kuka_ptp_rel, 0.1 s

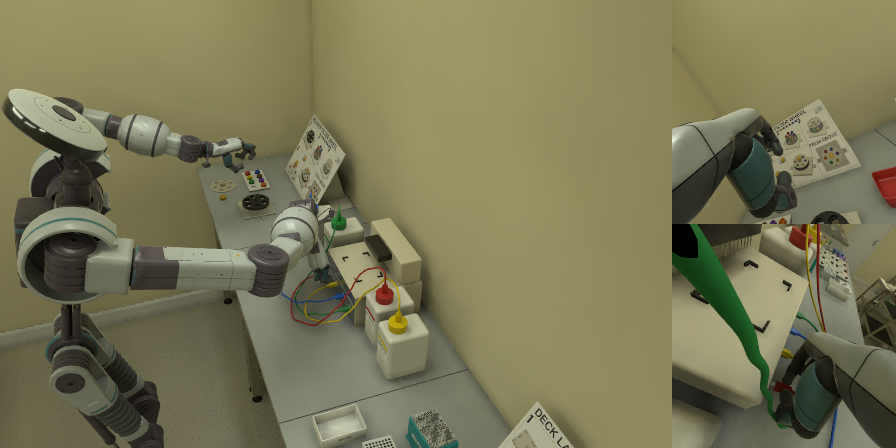R joints 86 6 -94 70 65 -101 160, 729 83 51, 8 23 -97, -6 -97 -23, 0, tips 23 43 134, 27 71 136, 9 55 79. L joints 90 99 -99 116 -2 -31 95, 603 631 244, 54 15 -83, -80 -21 -56, 16, tips 24 -33 133, 26 -84 135, 9 -54 93. Torso joints 549. Base. Camera 250 -1488 1394, 27 78 -56, 95 -33 0

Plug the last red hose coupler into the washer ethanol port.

R: PTP_REL {A1 0.06, A2 -0.16, A3 0.07, A4 -0.57, A5 -0.04, A6 0.10, A7 -0.42}
R: GRIP(0.0)
L: GRIP(16.2)
